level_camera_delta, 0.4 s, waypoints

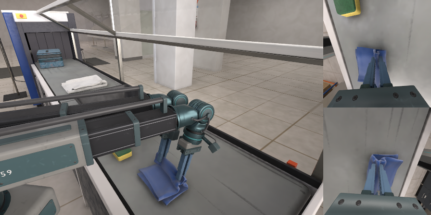R 62 481 471, -24 95 -19, -74 -30 -60, 10. L -5 481 561, -24 95 -18, 74 30 60, 10. Camera 529, 0 42 91, 100 1 0

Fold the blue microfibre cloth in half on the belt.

R501508500500500500498 L500508500500500500497
